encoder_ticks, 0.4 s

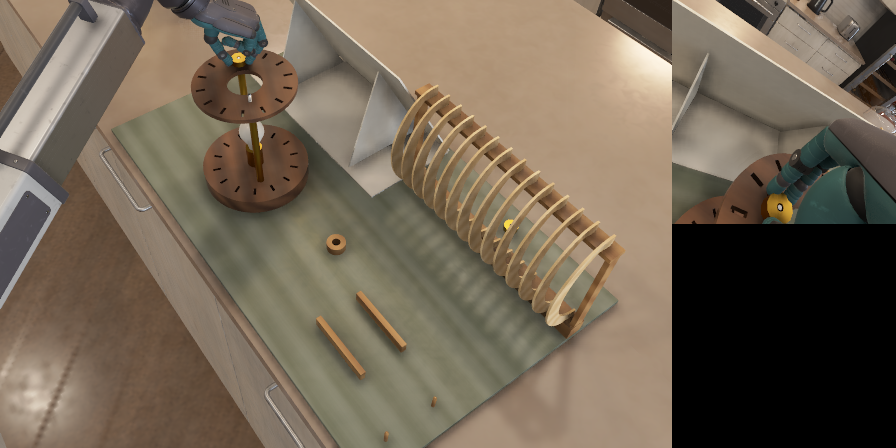R joints -32 106 216 -28 -81 49, 727 336 1170, 0 0 -100, 95 -32 0, 16, tips 14 30 121, 24 60 122, 6 63 122, -8 29 64, -17 31 56. Torso joints 680. Base. Camera 335 -505 1918, 35 49 -80, 82 -58 0
1686,3254,216,1735,1121,2600,16,14,30,121,24,60,122,6,63,122,-8,29,64,-17,31,56,680,0,0,2048

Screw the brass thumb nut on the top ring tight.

1684,3253,218,1726,1113,2616,2,17,45,116,23,55,120,5,55,119,-8,29,63,-17,31,57,680,0,0,2048
